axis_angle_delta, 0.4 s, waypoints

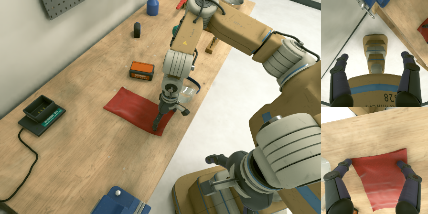R 345 -343 15, 0 0 -100, 83 55 0, 112, tips 0 -64 145, 0 64 146. L 347 5 277, 0 0 -100, 0 -100 0, 126, tips 0 75 146, 0 -74 147. Camera 536 38 709, -22 -52 -82, -96 27 9

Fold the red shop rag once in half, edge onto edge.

right position: -0.1 -0.1 -0.2; rotation: -0.57 0.82 -0.02 0.3; gripper: 11.3; thumb: 0.0 0.2 0.1; index: 0.0 0.3 0.1
left position: 0.0 0.0 0.0; rotation: -0.68 -0.73 0.05 0.1
